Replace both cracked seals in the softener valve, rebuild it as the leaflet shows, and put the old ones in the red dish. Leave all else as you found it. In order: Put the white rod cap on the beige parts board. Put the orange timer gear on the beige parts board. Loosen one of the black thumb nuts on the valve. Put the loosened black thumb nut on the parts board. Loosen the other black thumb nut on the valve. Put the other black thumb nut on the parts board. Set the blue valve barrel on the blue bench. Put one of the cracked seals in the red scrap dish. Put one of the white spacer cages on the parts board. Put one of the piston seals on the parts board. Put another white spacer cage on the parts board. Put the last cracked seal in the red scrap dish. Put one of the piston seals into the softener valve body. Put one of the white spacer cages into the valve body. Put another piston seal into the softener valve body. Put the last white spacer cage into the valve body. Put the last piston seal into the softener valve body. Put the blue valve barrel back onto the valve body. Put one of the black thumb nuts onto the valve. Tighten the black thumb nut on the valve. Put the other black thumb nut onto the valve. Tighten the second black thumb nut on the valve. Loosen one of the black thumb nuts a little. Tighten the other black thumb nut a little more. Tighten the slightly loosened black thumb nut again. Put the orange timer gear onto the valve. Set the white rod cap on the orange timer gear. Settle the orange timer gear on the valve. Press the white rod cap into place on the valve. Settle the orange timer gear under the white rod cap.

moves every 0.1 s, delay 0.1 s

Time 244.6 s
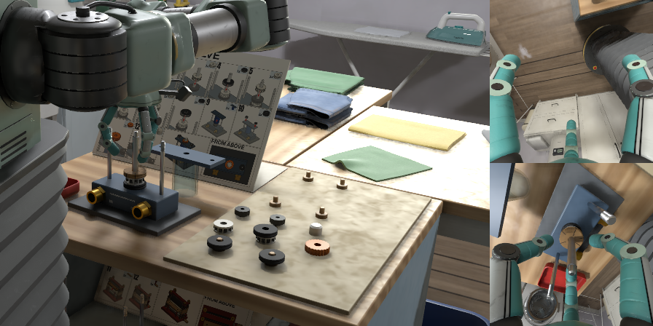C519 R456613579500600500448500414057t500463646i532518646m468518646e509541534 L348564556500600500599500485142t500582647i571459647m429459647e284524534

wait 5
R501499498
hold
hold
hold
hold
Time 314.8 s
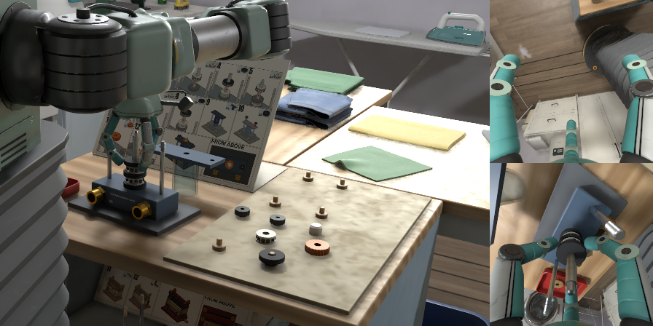C519 R457616579500600500448500414051t500466646i528516646m470518646e510543533 L348564556500600500599500485142t500582647i571459647m429459647e284525534

Rt500499501i502501501
hold
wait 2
R500489498
R500478498
R501464498
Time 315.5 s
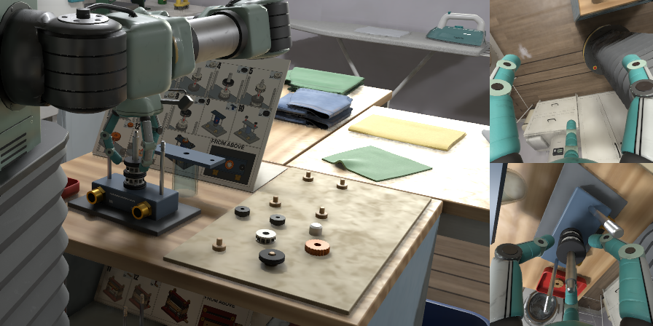C519 R457615579500600500448500414055t500465647i531518647m469518646e510543533 L348564556500600500599500485142t500582647i571459647m429459647e284525534

R502456498
R503452498
R504453497
R511461493
R518470490
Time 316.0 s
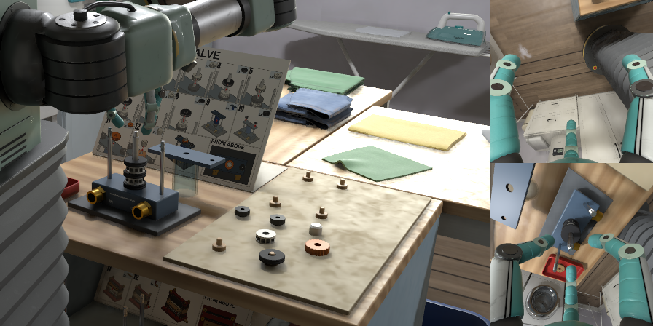C519 R459594578500600500448500414055t500465647i531518647m469518646e511530531 L348564556500600500599500485142t500582647i571459647m429459647e284525534

R529483484
R537493480
R543498477
R545500475t500501500i499500500
R546500475
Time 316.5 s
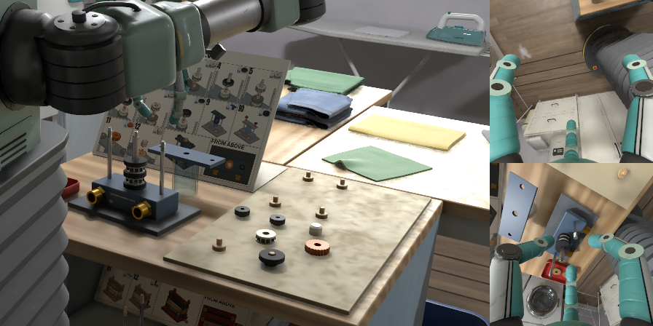C519 R475590571500600500448500414055t500465647i531518647m469518646e524527519 L348564556500600500599500485142t500582647i571459647m429459647e284525534

R545501476
R544501477
R543501477i499499500m501499501
R543502477
R542506477
